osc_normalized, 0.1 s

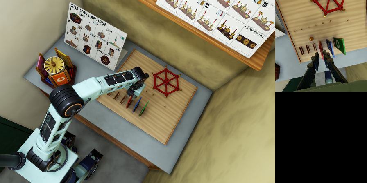R 532 -156 187, -1 0 -100, 0 -100 0, 19. Base. Camera 156 -275 1321, 34 9 -93, 53 -84 12

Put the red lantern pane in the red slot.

[0.000, 0.000, -0.069, 0.000, 0.000, 0.000, 0.73, 0.000, 0.000, 0.000]
